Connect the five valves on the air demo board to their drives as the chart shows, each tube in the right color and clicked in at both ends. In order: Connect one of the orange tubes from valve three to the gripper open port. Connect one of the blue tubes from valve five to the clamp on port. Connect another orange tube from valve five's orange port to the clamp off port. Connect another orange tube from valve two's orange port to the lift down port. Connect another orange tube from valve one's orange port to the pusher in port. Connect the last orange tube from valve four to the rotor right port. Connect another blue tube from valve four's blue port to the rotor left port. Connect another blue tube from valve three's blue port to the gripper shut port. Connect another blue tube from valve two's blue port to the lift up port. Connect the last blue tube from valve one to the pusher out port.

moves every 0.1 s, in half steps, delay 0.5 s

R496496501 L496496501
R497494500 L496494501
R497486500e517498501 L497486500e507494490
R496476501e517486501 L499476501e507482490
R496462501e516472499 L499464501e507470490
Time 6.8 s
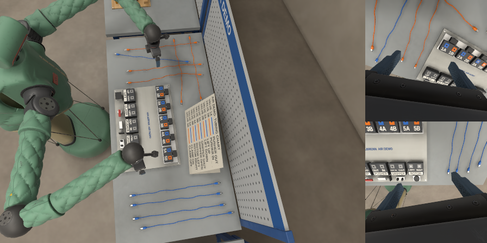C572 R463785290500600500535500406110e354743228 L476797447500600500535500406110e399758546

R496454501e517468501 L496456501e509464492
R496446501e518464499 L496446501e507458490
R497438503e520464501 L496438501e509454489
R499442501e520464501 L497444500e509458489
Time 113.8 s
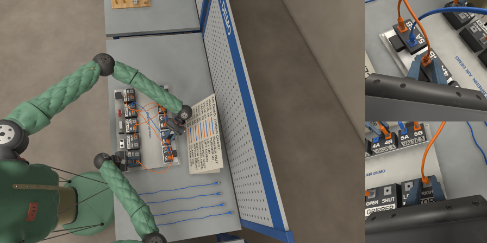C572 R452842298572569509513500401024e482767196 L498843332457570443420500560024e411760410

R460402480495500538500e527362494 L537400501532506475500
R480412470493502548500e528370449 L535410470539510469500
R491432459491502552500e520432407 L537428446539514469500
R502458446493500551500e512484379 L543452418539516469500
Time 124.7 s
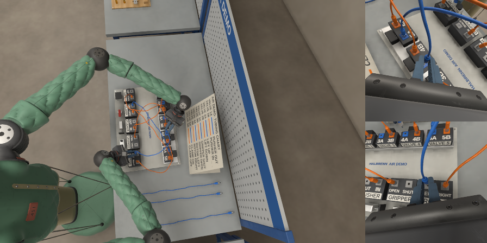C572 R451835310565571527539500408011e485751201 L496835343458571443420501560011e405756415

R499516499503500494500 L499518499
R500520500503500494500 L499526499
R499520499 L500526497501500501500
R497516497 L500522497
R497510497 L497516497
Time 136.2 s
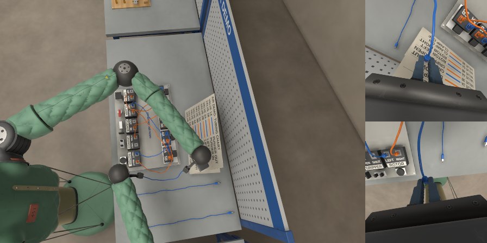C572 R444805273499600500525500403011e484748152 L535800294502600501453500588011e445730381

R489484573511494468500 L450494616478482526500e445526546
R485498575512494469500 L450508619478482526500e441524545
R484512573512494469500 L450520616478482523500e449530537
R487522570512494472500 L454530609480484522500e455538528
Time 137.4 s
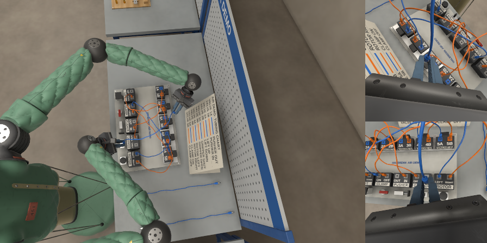C572 R438806318558578523537500407011e485737210 L506806364459577451424500565011e406741417

R534542504 L459540495
R528522504 L466522493
R520512501 L476510495
R511504498 L486502497
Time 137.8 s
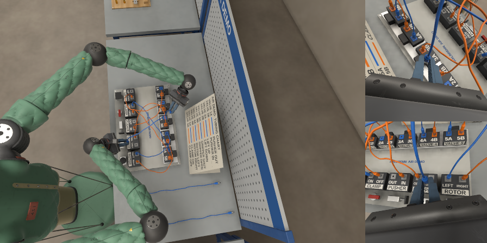C572 R441826324565571527539500408011e482747218 L500826371457571445421500561011e402750418

hold
hold
hold
hold
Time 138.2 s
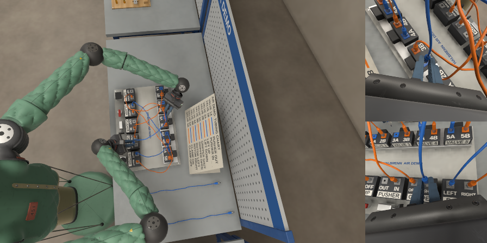C572 R447834325565571527539500408011e482751216 L493834370458571444420500560011e397753420

hold
L499496496
R497496494 L499496493
L499496493
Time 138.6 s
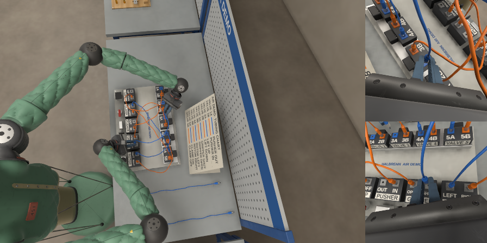C572 R449835325565571527539500408011e482751215 L492835370458571444420500560011e396754420

hold
hold
hold
hold
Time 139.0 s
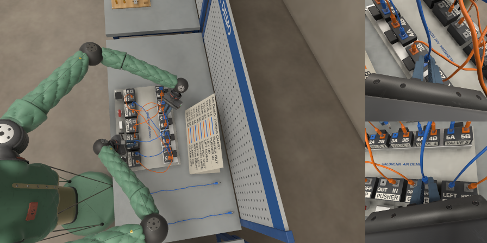C572 R449835325565571527539500408011e482751215 L492835370458571444420500560011e396754420

R499506499501500499500 L499504499
R500520500 L501518499499500501500
R500528500 L501526499
R499530499501500499500 L499528499500500503500
R497526497 L496524498
R497518497 L497518497
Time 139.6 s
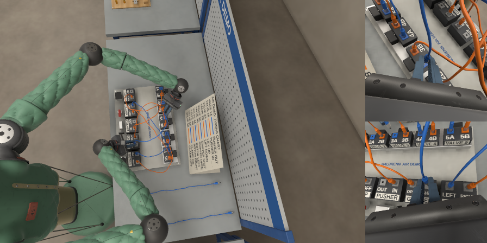C572 R449834324565571527539500408011e482751215 L492835369458571444420500560011e396754420

R499514499 L497512497
R499512499 L497512497
L497512497
R499510499 L497512497
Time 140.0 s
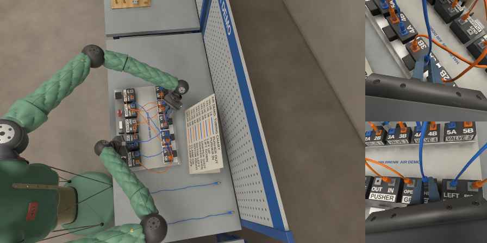C572 R449841325566570528539500408011e482755215 L492840370457570443420500560011e397756419

R499512499 L497514497
R499514499 L497514497
L497514497
R499506499
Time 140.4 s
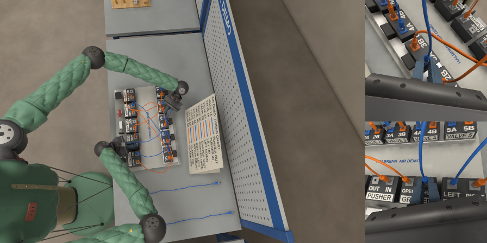C572 R449842324567569528539500408011e481757215 L492842370456569443420500560011e398758418

R499508499 L497512497
R499512499
hold
hold
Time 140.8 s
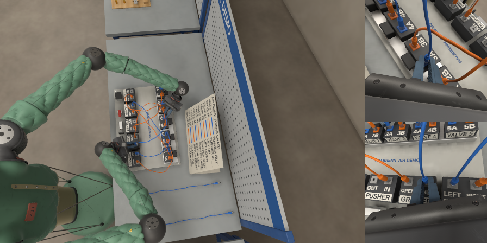C572 R449843324567569528539500408011e481758215 L492843370456569443420499561011e399759417

hold
hold
hold
hold
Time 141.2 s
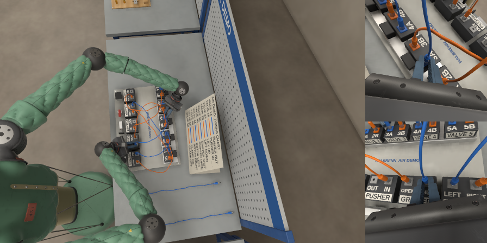C572 R449843324567568528539500408011e481758215 L492843370456569443420500561011e399759417

R499502499 L497506497
R499494499 L497498497
R499492499 L497496497
R499492499500500500513 L497496497503498497513
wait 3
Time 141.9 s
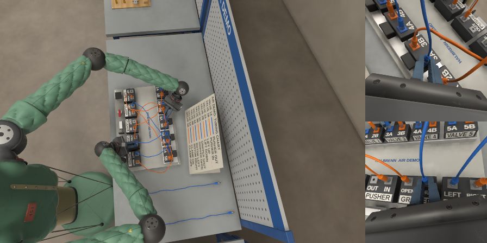C572 R449843324567569528539500408011e481759215 L492843370456569443420499561011e399759417

R496496496 L497494497
R489488494 L503488503
R479478489e501490504 L510476513
R464460482e503482506 L520460527
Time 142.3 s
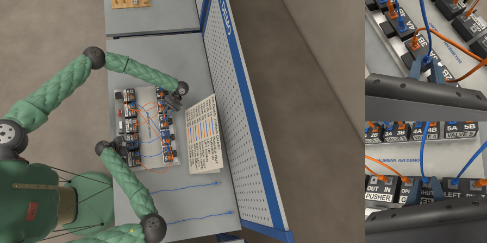C572 R449843325566570528539500408024e481758215 L493843370457570443420499560024e398759418

R447444476e503482506 L531442542
R434426471498500504500e503478506 L541422552503502497500
R430410467495500510500e504472502 L545408551509502495500
R444400467489502524500e512470478 L543396525520504484500
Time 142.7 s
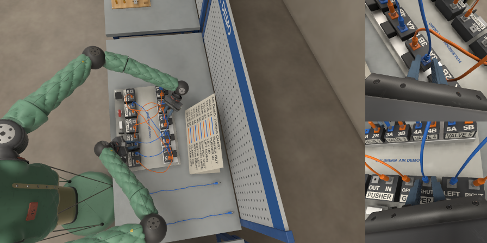C572 R448841324566570528539500408024e481758215 L493842370457570443420500560024e398758418

R464400465483502538500e517474451 L539396488533508474500
R487416454480504546500e519482427 L538408447541510467500
R500438442480504546500e518490414 L541428415539512469500
R511464432482504542500e516504406 L543454394535514473500
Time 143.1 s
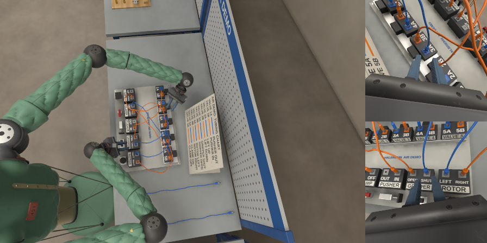C572 R437829320565571528539500408024e482754216 L500830380457571444420500560024e401754418

R518482428486504538516e510514400 L545472381529514475516
R522498424488506531500e506518401 L543488380523514478500
R522504424489506527500e503514401 L540494380520514478500
R519508424489504527500 L538498377519514479500
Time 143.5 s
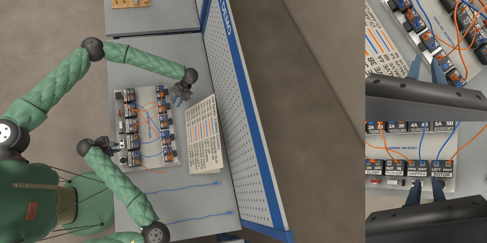C572 R431811312545588518537500407024e484748208 L509811376470588464424500564024e401743419

R521510423491504525500 L538500377518512481500e577498441
R522514421491504525500 L542502375516512479500e584500432
R526516420491504525500 L545504373516514479500e586502425
R526516420492504524500 L545508373515514481500e586506419
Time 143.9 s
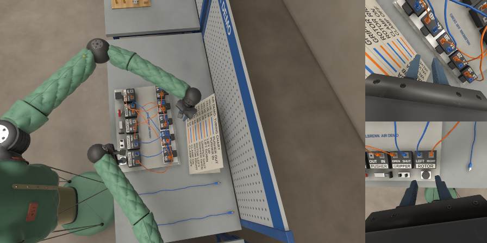C572 R435808297522597508534500406040e487749188 L518806352483597485431499572038e410737414

R528518419492506524500 L548510373516514479500
R525520419491506522500e477512406 L550512378515514478500
R525516422491504522500 L552512380513516479500
R524518420492504524500 L553516381513516479500
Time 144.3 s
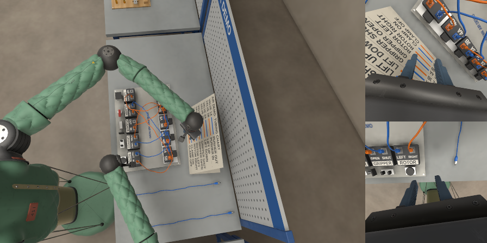C572 R439811281504600501532500405040e486752168 L526807327497600498437500578040e424736404

R525522419492504524500 L556522381512516478500
R528522416492506524500 L563522383512516478500
R528522416492506524500 L567524385512516478500e566520380
R529524415492504524500 L571528386511516476500e560520377
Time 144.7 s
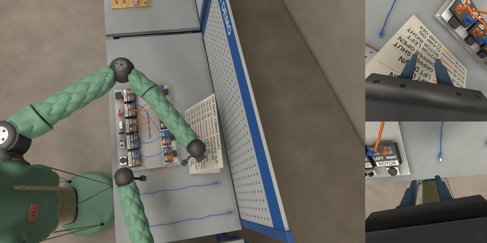C572 R445815265487599496528500404040e482755148 L537810301511599508445499584040e440735388

R528522419494504522500 L573528393511516476500e550522381
R526522420494504522500 L575534396509516475500
R526522420494506525500e468504445 L581534399509518475500
R526524423494504525500 L583538405508518476500
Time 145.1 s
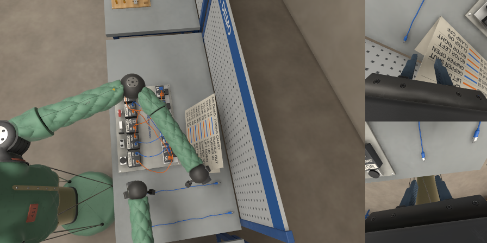C572 R451820248470595492525500403040e475757130 L549815277527595515455499589040e453737369

R528526424494504522500 L583540411506516475500
R525530427494504522500 L582548418505516476500
R523528434494504522500 L577544427505516476500
R519532444495504521500 L566546438504516477500
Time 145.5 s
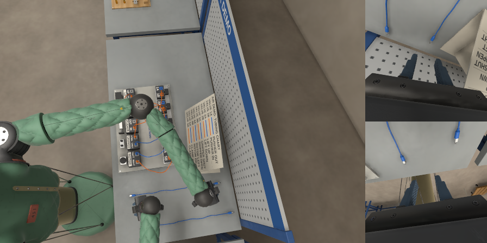C572 R457825231454588490522500402040e467758115 L565822254544588517465499594040e463740345

R513536458495504518500 L552546453503514480500e497552398
R508538473495502513500 L533546474502510484500
R503540486497502508500 L519542488502506487500
R499532496498500504500 L506536500
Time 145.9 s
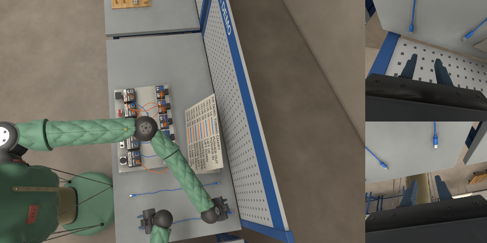C572 R462831215439579488519500402040e460759105 L582831236559580515476499597040e468748322

R497522500 L500522503
L497508503
R497502500 L496502504
hold
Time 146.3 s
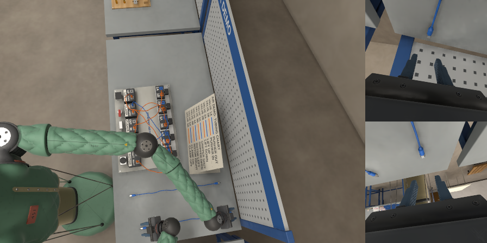C572 R465839207430570488517500401040e457763102 L592841226569571511485499599040e468756305

hold
hold
hold
R498498504
